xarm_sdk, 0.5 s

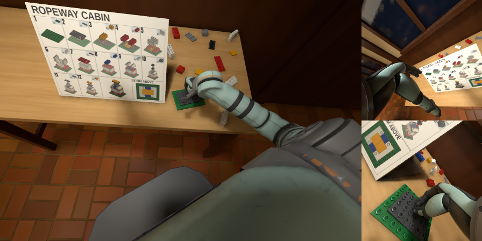R 448 -305 726, 1 0 -100, 97 -23 1, 1, tips 13 32 105, 17 45 104, 3 45 104. L 467 4 1179, 0 0 -100, -100 0 0, 81, tips 13 10 103, 18 -89 104, 3 -90 105. Base. Head -30 55. Camera 154 -37 1279, 32 -29 -90, -49 -87 10
right.set_servo_cartesian([448.2, -305.2, 726.4, 179.5, 0.1, 76.8])
right.set_gripper_position(11)
right.move_thumb(12.7, 31.6, 104.7)
right.move_index(17.4, 45.2, 104.5)
right.move_middle(3.5, 45.3, 104.1)
left.set_servo_cartesian([466.9, 3.5, 1179.3, -179.9, 0.1, -89.9])
left.set_gripper_position(850)
left.move_thumb(12.7, 10.3, 103.3)
left.move_index(17.8, -89.0, 104.3)
left.move_middle(3.4, -89.5, 105.2)
base.move(0.0, 0.0, 0.0)
head.move(-30.0, 55.0)

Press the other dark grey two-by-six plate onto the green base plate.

right.set_servo_cartesian([448.1, -304.9, 711.8, 179.7, 0.2, 76.8])
right.set_gripper_position(74)
right.move_thumb(12.6, 30.7, 104.7)
right.move_index(18.6, 50.8, 106.2)
right.move_middle(3.6, 49.5, 105.9)
left.set_servo_cartesian([467.1, 3.8, 1178.9, -179.9, 0.1, -90.0])
base.move(0.1, 0.0, 0.0)
head.move(-29.9, 54.9)
